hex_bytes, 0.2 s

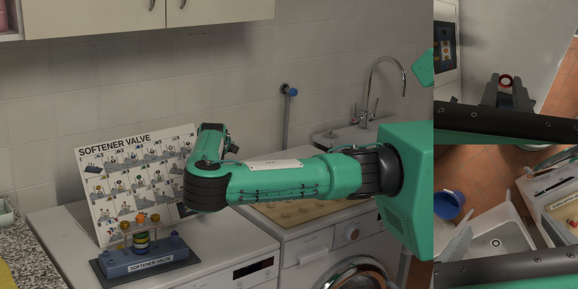R 820 652 1759, 0 100 0, -97 0 -26, 110. L 0 751 1455, 1 100 1, 57 1 -82, 22. Base. Camera 869, 1 37 93, 100 -2 0

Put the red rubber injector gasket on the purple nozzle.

8008008008008008000005B689A7EF7FB7ED865E67800800800
